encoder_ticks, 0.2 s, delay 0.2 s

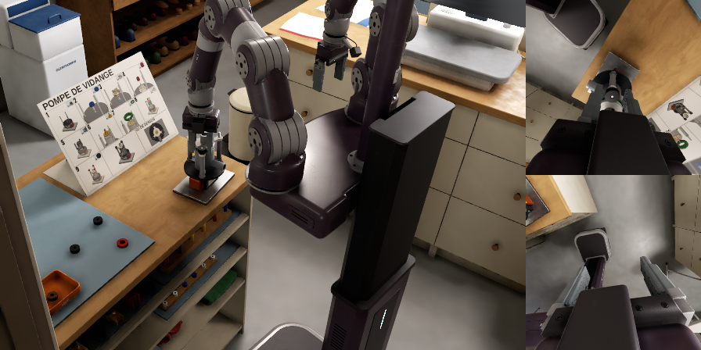R joints 28 -9 33 123 0 33 -28, 278 -307 310, 0 0 -100, 0 -100 0, 94. L joints -18 30 34 91 0 24 143, 422 72 174, -1 0 -100, 82 58 -1, 39. Torso joints 893. Base. Camera -576 998 1159, 50 -61 -62, -74 -67 6
2371,1945,2426,3449,2048,2420,1724,94,1845,2389,2440,3086,2052,2327,3673,39,893,0,0,2048

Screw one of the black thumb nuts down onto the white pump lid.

2371,1945,2426,3450,2048,2420,1725,94,1844,2388,2442,3089,2052,2318,3936,39,893,0,0,2048
